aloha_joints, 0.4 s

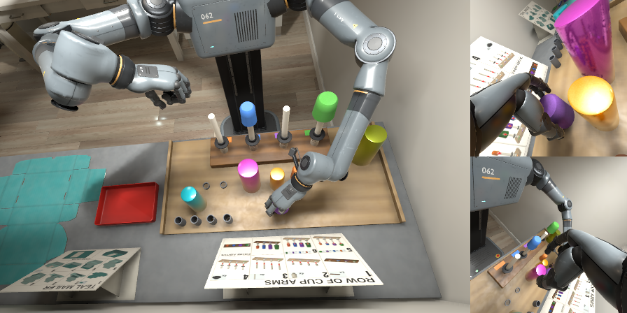R joints 76 83 -53 99 -43 88 120, 436 -160 474, 0 1 -100, -18 98 1, 31, tips 17 14 124, 26 79 125, 6 44 75, -13 41 66. L joints 71 49 -98 70 -49 27 125, 620 84 79, 2 0 -100, -50 87 -1, 79, tips 16 1 124, 28 -94 125, 6 -94 124, -13 -40 66. Torso joints 698. Base. Camera 848 23 948, -44 -9 -89, 9 99 -14
[1.231, 0.860, -1.708, 1.215, -0.852, 0.470, 2.186, 0.82, 0.016, 0.001, 0.124, 0.028, -0.094, 0.125, 0.006, -0.094, 0.124, -0.013, -0.040, 0.066, 1.326, 1.455, -0.918, 1.733, -0.755, 1.528, 2.086, 0.33, 0.017, 0.014, 0.124, 0.026, 0.079, 0.125, 0.006, 0.044, 0.075, -0.013, 0.041, 0.066, 0.698, 0.000, 0.000, 0.000]

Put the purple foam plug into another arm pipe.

[1.228, 0.858, -1.708, 1.212, -0.852, 0.467, 2.183, 0.64, 0.016, -0.009, 0.124, 0.027, -0.085, 0.125, 0.006, -0.083, 0.124, -0.013, -0.041, 0.066, 1.326, 1.456, -0.918, 1.733, -0.755, 1.527, 2.086, 0.32, 0.017, 0.013, 0.124, 0.027, 0.079, 0.125, 0.006, 0.043, 0.075, -0.013, 0.041, 0.066, 0.698, 0.000, 0.000, 0.000]
